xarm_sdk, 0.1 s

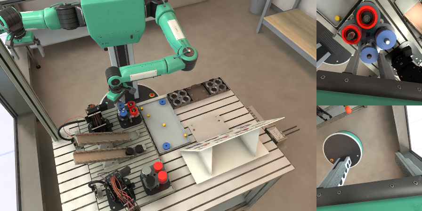R 295 -449 1169, -1 -1 -100, 0 -100 1, 110. L 513 -58 943, -1 1 -100, 72 -69 -1, 39. Base. Camera 1331 -14 1926, -61 12 -78, 21 98 -1
right.set_servo_cartesian([294.6, -449.2, 1168.5, 179.6, 0.6, 0.0])
right.set_gripper_position(850)
left.set_servo_cartesian([513.4, -58.5, 943.1, -179.5, 0.0, 46.1])
left.set_gripper_position(300)
base.move(0.0, 0.0, 0.0)

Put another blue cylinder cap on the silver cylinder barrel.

left.set_servo_cartesian([512.9, -58.1, 939.8, -179.6, 0.0, 46.1])
left.set_gripper_position(218)
